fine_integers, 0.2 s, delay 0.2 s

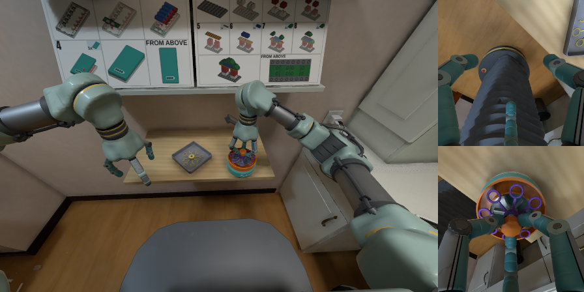R 514 -121 100, -1 -1 -100, 22 -98 1, 22, tips 0 -19 145, 17 10 145, -17 10 145. L 394 232 161, 0 0 -100, 94 -35 0, 99, tips 0 58 147, 50 -29 147, -50 -29 147. Base. Head -3 44. Camera 106 -3 534, 72 -4 -70, -5 -100 0
51350,-12146,10041,31165,3410,-124,2242,0,-1874,14455,1661,960,14507,-1718,966,14540,39434,23235,16100,25805,17875,57,9935,0,5752,14694,4987,-2896,14681,-5016,-2880,14678,0,0,0,-490,7688

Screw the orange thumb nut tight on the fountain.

51368,-12160,9182,31270,2226,-117,762,0,217,13282,-1185,-687,12445,1222,-698,12453,39548,23237,16037,25825,17882,52,9957,0,5771,14693,4957,-2849,14676,-5047,-2904,14676,-4,13,6,-487,7688
